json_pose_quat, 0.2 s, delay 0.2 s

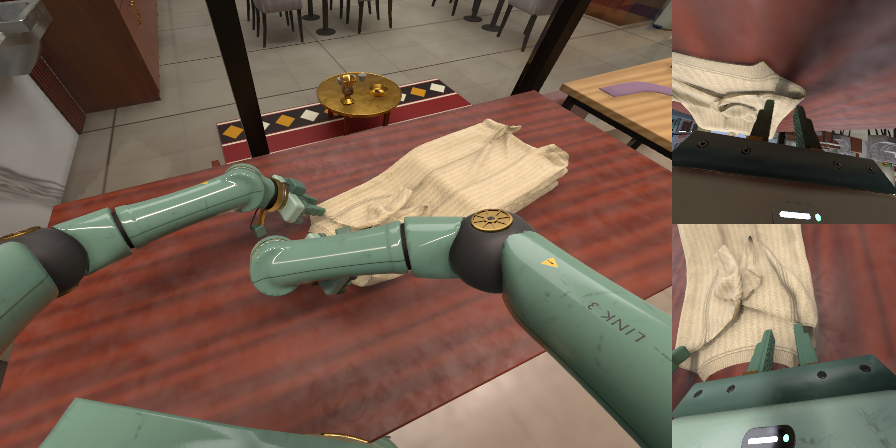R 448 9 47, 50 -58 -65, -76 -65 0, 28. L 594 123 37, 47 -54 -70, 76 65 0, 28. Base. Head 8 52. Camera 144 11 557, 61 8 -79, 14 -99 0
{"right": {"position": [0.448, 0.009, 0.047], "rotation": [0.177, 0.824, -0.379, 0.382], "gripper": 0.028}, "left": {"position": [0.594, 0.123, 0.037], "rotation": [0.355, 0.383, 0.837, -0.162], "gripper": 0.028}, "base": [0.000, 0.000, 0.000], "head": [0.139, 0.907]}

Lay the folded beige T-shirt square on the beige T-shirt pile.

{"right": {"position": [0.448, 0.007, 0.042]}, "left": {"position": [0.594, 0.123, 0.036]}, "head": [0.136, 0.907]}
